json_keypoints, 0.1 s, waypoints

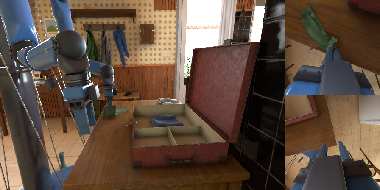R 381 -460 195, 9 -1 -100, -5 -100 0, 40. L 365 54 89, -3 25 -97, 10 -96 -25, 8. Base. Camera 518 -887 388, 5 97 -24, 100 -6 -2
{"right": {"points": [370.4, -459.8, 314.1, 383.1, -430.4, 194.6, 379.8, -490.6, 194.7]}, "left": {"points": [368.8, 23.4, 205.2, 366.7, 40.2, 85.6, 364.0, 66.9, 92.6]}, "base": [0.0, 0.0, 0.000]}

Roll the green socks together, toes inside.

{"right": {"points": [370.6, -460.0, 313.9, 383.2, -430.5, 194.4, 379.9, -490.8, 194.4]}, "left": {"points": [376.4, -6.7, 185.9, 373.7, 12.1, 66.6, 369.6, 38.8, 74.2]}, "base": [-0.1, -0.6, 0.000]}
